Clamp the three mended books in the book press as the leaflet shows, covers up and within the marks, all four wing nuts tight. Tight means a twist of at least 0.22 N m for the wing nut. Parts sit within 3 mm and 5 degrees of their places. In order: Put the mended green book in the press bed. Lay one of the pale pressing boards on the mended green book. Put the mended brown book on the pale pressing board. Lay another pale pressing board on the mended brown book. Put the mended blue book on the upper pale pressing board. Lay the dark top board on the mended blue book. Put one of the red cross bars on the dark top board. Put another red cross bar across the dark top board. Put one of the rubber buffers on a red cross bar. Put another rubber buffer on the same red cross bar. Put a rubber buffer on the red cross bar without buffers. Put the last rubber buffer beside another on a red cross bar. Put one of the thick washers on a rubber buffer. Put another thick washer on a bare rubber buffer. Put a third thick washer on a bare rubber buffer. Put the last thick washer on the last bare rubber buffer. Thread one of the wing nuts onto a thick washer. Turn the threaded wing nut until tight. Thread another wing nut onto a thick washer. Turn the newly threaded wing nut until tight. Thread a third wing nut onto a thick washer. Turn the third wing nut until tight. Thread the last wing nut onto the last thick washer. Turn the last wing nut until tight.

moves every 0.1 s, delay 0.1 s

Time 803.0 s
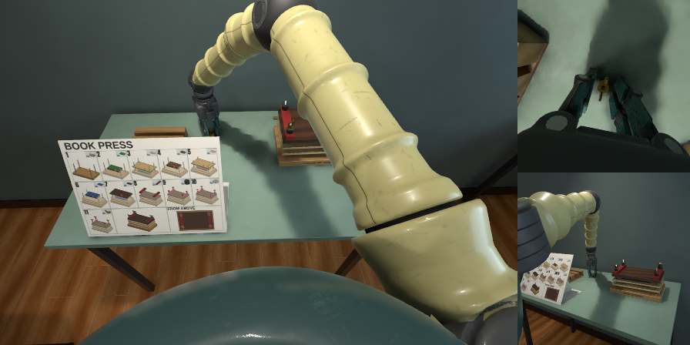C552 R451676445500600500591500541032e511544372 E486552

hold
hold
R500500499500500500472
hold
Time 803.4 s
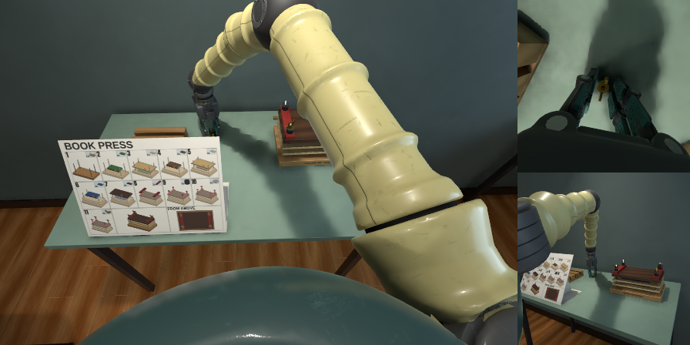C552 R451676445500600500591500541028e511544372 E486552

hold
hold
hold
hold
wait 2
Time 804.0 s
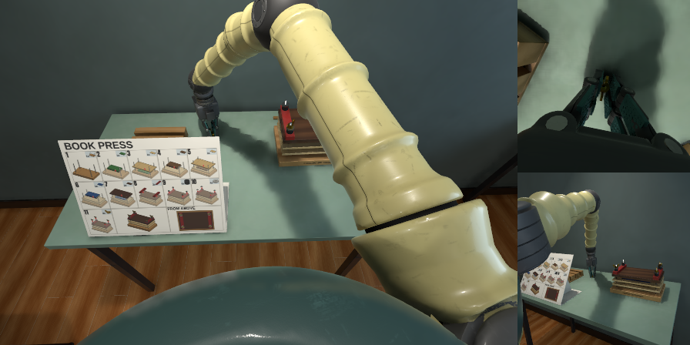C552 R451676445500600500591500541014e511544372 E486552

R501500501
hold
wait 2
R500490499
R500478500
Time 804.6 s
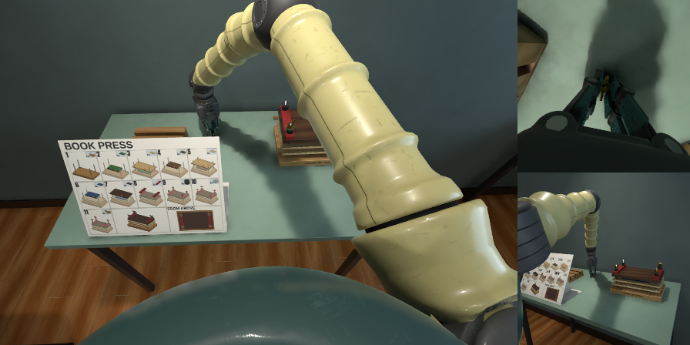C552 R451676445500600500591500541014e511544372 E486552

R504465500
R509459499
R514457499499499500500e518470494
R517459500e521472495
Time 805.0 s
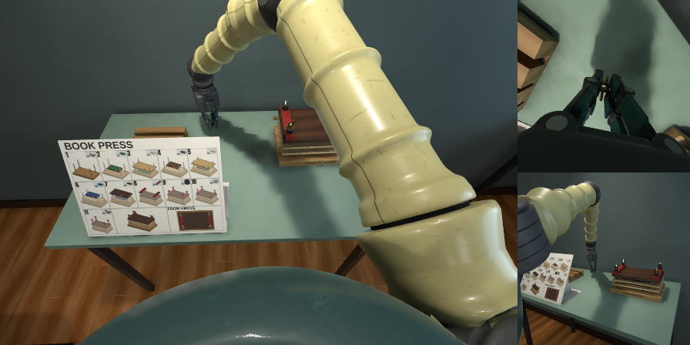C552 R453662445500600501591500541014e514533370 E486552

R522461499499499499500e522470494
R524463498
R528467496500499500500
R532470496500498500500
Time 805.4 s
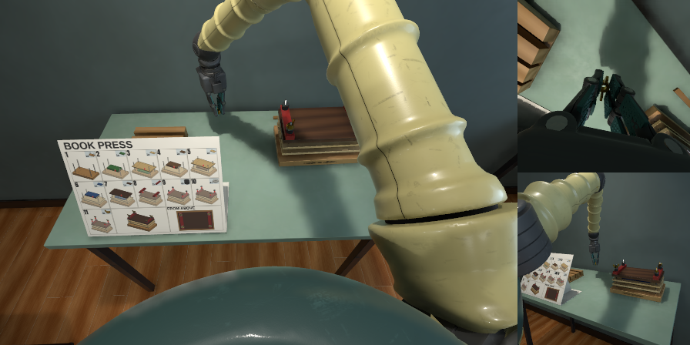C552 R462645445500600500590499543014e524519367 E486552

R536473497
R538474498499499500500
R537475498499499500500
R537476499499498499500
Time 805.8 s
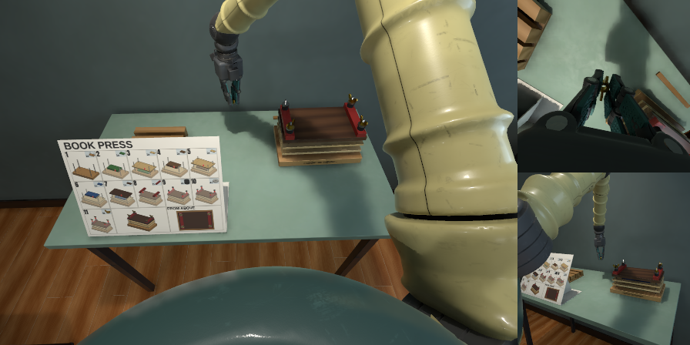C552 R477633443500600501589500545014e536507363 E486552

R538479498e531485492
R539484498500499500500
R542491498500499500500
R543495499
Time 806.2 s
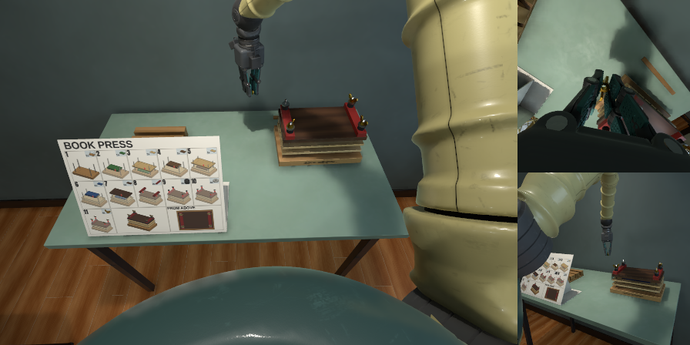C552 R494624443500600500589500547014e551500359 E486552

R543498499500499499500
R543498498
R540499498499499500500e530498495
R534501498e527501497
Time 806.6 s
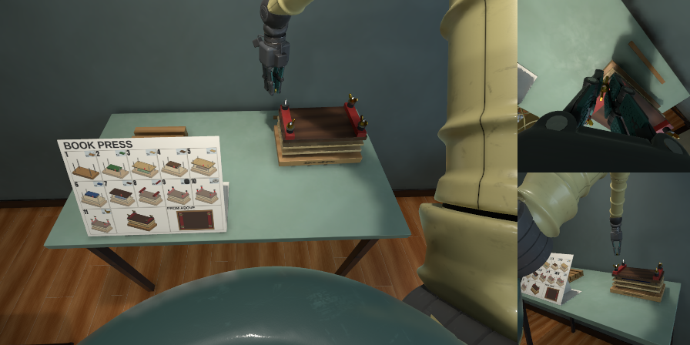C552 R514622442500600501588499548014e563496356 E486552

R522507499e515503500
R509511500e504504502
R501509500e499504503
R498505500e498502502
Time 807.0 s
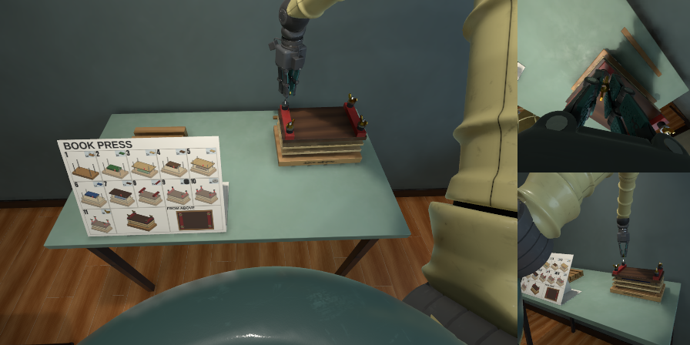C552 R524625442500600500588500548014e571498356 E486552

R499503500e499502501
R500503499e500501501
hold
R499500500
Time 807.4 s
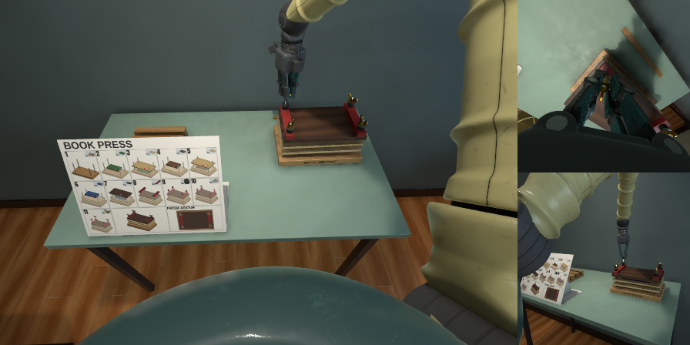C552 R524627442500600500588500548014e571499357 E486552

hold
hold
hold
R499501499
R499503499
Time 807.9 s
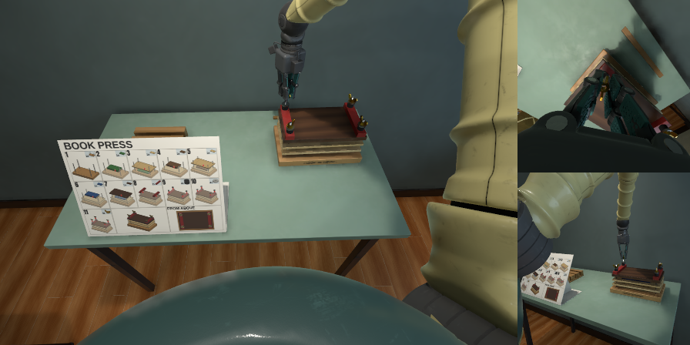C552 R524627442500600500588500548014e570499357 E486552

R500504500
R500505500
R500505500
R500505500
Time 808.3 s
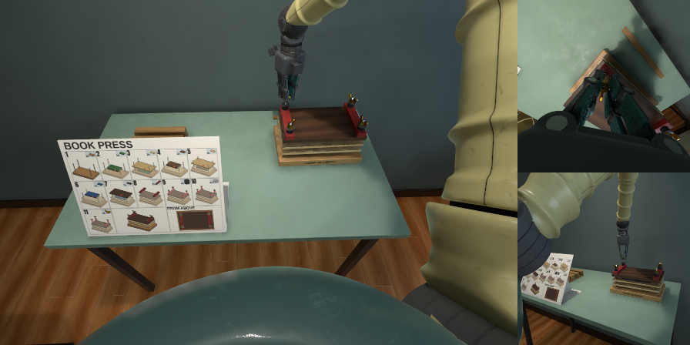C552 R524629442500600500588500548014e570500357 E486552

hold
hold
hold
R500502500
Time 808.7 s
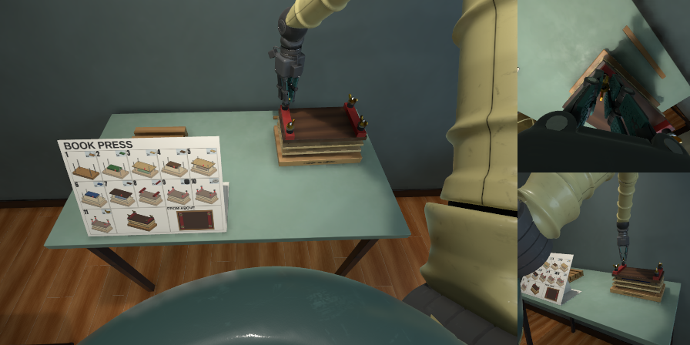C552 R524631442500600499588500548014e570501358 E486552

R500504500
R500505500
R501504500
R501503500
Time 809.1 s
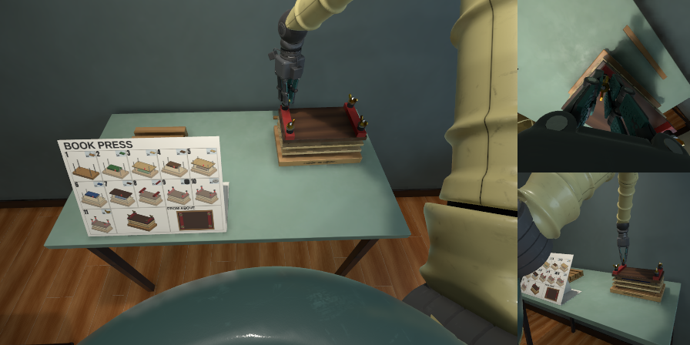C552 R524633442500600500588500548014e570501359 E486552

R501502500
hold
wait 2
R500502500501508500500
R500502500501518500500
